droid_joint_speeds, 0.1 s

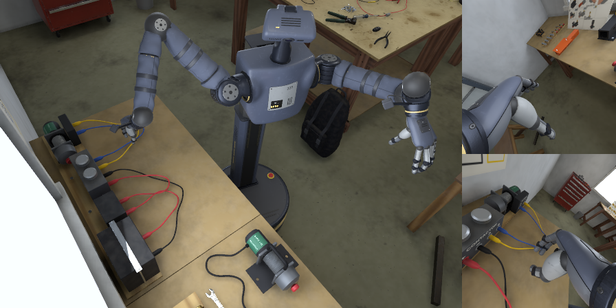R joints 36 146 -85 125 -94 72 -28, 11 -614 205, 2 -9 -100, -96 -28 0, 30, tips 15 24 124, 24 69 126, 6 69 126, -10 40 66, -21 39 60. L joints 99 32 -55 88 65 -107 45, 586 171 461, 0 0 -100, -100 0 0, 96, tips 15 12 123, 21 -106 124, 4 -106 125, -13 -107 122, -28 -104 102. Torso joints 756. Base. Camera 962 -593 1248, -56 26 -79, 36 93 5

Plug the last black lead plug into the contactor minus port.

[1.43, 0.00, -0.11, 0.16, -0.54, 1.25, -0.10, 0.69, 0.000, 0.000, 0.000, 0.000, 0.000, 0.000, 0.000, 0.000, 0.000, 0.000, 0.000, 0.000, 0.000, 0.000, 0.000, -0.03, 0.02, 0.00, 0.04, 0.00, 0.01, 0.02, 0.00, 0.000, 0.000, 0.000, 0.000, 0.000, 0.000, 0.000, 0.000, 0.000, 0.000, 0.000, 0.000, 0.000, 0.000, 0.000, 0.012, 0.000, 0.000, 0.00]
